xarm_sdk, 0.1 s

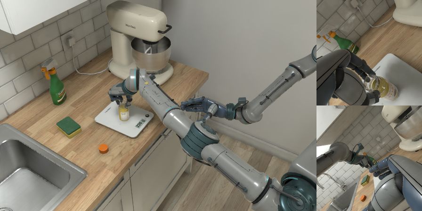R 521 95 177, 22 97 -9, 97 -21 8, 87, tips 15 -4 122, 21 99 121, 4 99 123, -12 99 119, -28 97 101. L 802 211 112, 7 1 -100, -99 -14 -7, 25, tips 15 -25 122, 24 -66 123, 7 -64 123, -8 -29 64, -17 -31 56. Camera -21 738 945, 56 -50 -66, -66 -75 0
right.set_servo_cartesian([521.1, 94.7, 177.4, 137.1, -83.1, 120.6])
right.set_gripper_position(798)
right.move_thumb(15.2, -3.6, 122.0)
right.move_index(20.8, 98.5, 120.6)
right.move_middle(4.1, 99.1, 122.7)
right.move_ring(-12.4, 99.4, 119.3)
right.move_little(-28.0, 97.3, 100.7)
left.set_servo_cartesian([801.8, 211.3, 111.9, -176.1, 0.0, -82.1])
left.set_gripper_position(229)
left.move_thumb(15.0, -25.0, 121.8)
left.move_index(24.5, -65.7, 122.9)
left.move_middle(6.8, -64.4, 122.9)
left.move_ring(-7.5, -29.0, 63.7)
left.move_little(-16.7, -30.5, 56.0)

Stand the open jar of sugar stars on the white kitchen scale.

right.set_servo_cartesian([521.4, 94.8, 177.4, 137.3, -83.1, 120.4])
right.set_gripper_position(797)
right.move_thumb(15.2, -3.8, 122.0)
right.move_index(20.8, 98.8, 120.4)
right.move_middle(4.2, 99.3, 122.7)
right.move_ring(-12.3, 99.6, 119.2)
right.move_little(-28.0, 97.4, 101.0)
left.set_servo_cartesian([802.1, 211.3, 111.2, -176.2, 0.0, -82.1])
left.set_gripper_position(95)
left.move_thumb(16.0, -34.0, 119.9)
left.move_index(23.5, -59.7, 121.9)
left.move_middle(6.8, -60.4, 121.9)
left.move_ring(-7.8, -29.2, 62.3)
left.move_little(-16.5, -30.3, 57.1)
